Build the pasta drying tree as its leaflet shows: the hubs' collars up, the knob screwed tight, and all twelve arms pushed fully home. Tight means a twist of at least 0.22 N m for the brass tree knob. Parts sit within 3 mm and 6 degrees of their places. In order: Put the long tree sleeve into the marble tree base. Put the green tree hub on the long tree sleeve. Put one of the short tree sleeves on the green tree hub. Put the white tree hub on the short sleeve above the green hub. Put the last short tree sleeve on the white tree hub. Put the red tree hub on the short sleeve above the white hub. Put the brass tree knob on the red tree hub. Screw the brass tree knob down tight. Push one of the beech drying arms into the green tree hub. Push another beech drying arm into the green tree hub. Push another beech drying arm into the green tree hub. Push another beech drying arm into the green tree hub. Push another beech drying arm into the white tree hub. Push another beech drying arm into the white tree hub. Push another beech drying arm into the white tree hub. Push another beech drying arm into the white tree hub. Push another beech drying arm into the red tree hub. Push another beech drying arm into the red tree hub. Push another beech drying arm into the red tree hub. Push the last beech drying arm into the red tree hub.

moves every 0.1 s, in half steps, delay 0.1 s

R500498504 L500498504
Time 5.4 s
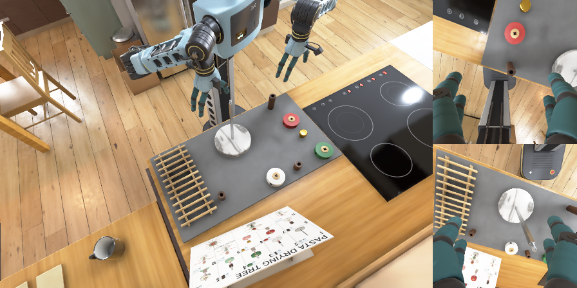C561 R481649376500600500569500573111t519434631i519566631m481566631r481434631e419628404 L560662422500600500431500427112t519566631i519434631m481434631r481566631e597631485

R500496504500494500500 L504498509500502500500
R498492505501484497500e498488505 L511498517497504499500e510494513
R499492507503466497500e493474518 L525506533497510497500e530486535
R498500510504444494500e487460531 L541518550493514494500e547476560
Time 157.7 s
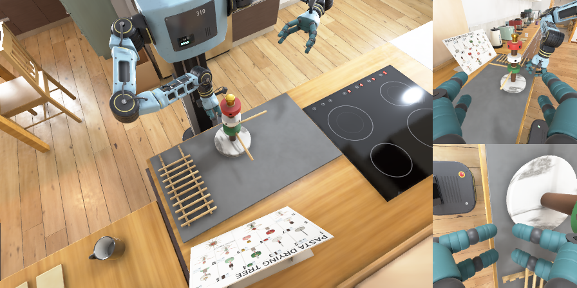C561 R476709397514597481542476412015t519484609i519516609m481516609r481484609e405641366 L562647440441527424422504562100t519558631i519442631m481442631r481558631e548638542

R372520387497500503500e341456539
R377520385495498504500e354458551
R380520381494498502500e373460560
R388522389494498502500
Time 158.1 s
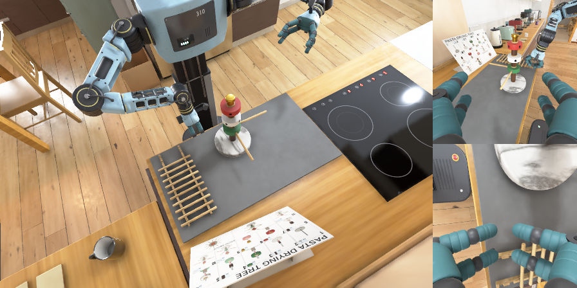C561 R453713377513597480543476413015t519484609i519516609m481516609r481484609e373632374 L562647440441527424422504562100t519558631i519442631m481442631r481558631e548638542

R401522401
R421522421496498502500
R439520439
R456522453
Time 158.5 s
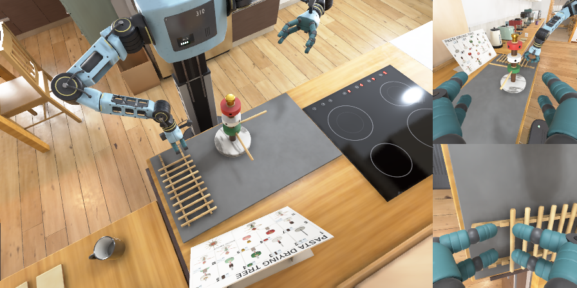C561 R439716362513597478544475414015t519484609i519516609m481516609r481484609e363629380 L562647440441527424422504562100t519558631i519442631m481442631r481558631e548638542

R468524461496500502500
R479522472
R487514484
hold
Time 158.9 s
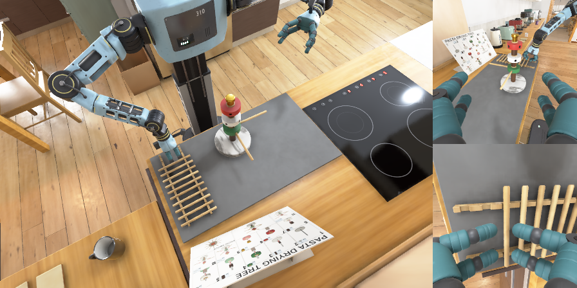C561 R433720355512597477544474414015t519484609i519516609m481516609r481484609e361629382 L562647440441527424422504562100t519558631i519442631m481442631r481558631e548638542

hold
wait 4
R501500502
hold
R501500502
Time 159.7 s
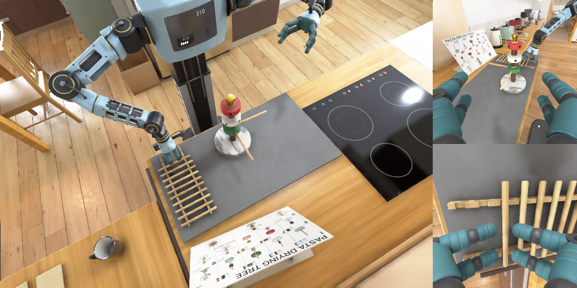C561 R432721354512596477544474414015t519484609i519516609m481516609r481484609e361630382 L562647440441527424422504562100t519558631i519442631m481442631r481558631e548638542

hold
hold
R504518498
R506536493502500499500
R507550491
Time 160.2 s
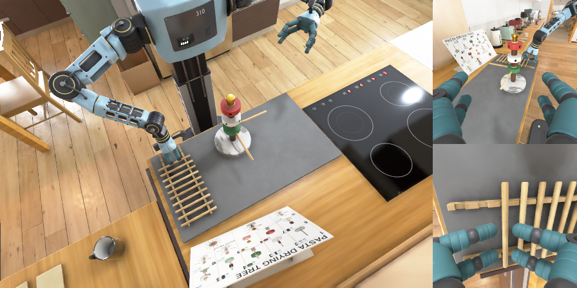C561 R432721354512596476544474414015t519484609i519516609m481516609r481484609e361630382 L562647440441527424422504562100t519558631i519442631m481442631r481558631e548638542

R506550489
R505540491
R502528495t500505500i500495500m500495500r500505500
R499516498
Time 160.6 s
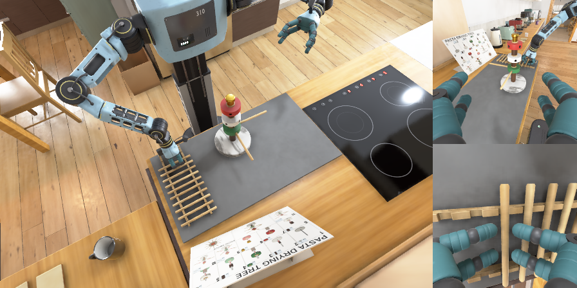C561 R434729352512597478544475414015t519484609i519516609m481516609r481484609e366633379 L562647440441527424422504562100t519558631i519442631m481442631r481558631e548638542

R498508501t500505500i500495500m500495500r500505500
Rt500501499i500498499m500498499r500502499
R500502500t500502498i500496497m500496497r500504497
Rt500504496i500493494m500493494r500507494
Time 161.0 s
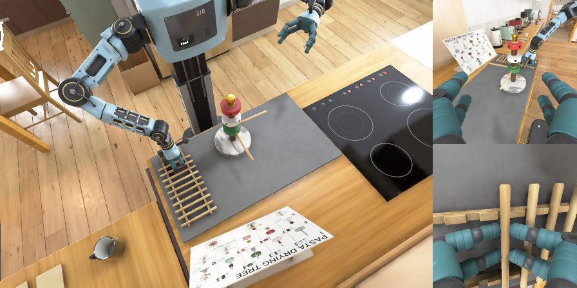C561 R434731351512597477544474414007t519489609i519512609m481512609r481488609e366634378 L562647440441527424422504562100t519558631i519442631m481442631r481558631e548638542

Ri500493495m500493495r500507495
Rt500504497
Ri500493496m500493496r500507496
R500488504
R502466506501498502500t500504498
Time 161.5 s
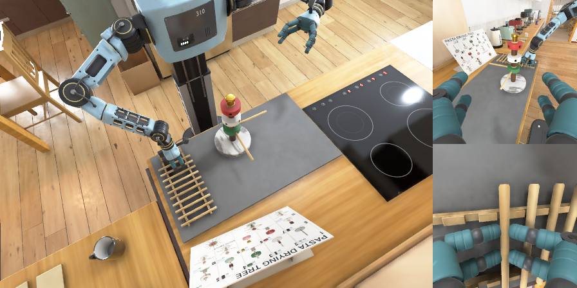C561 R434732351512597477544474414005t519489607i519511607m481511607r481489608e367634378 L562647440441527424422504562100t519558631i519442631m481442631r481558631e548638542

R509448516502492504500e490476502
R521436528504482505500r500507495
R539440551506470508500
R559450573509454511500
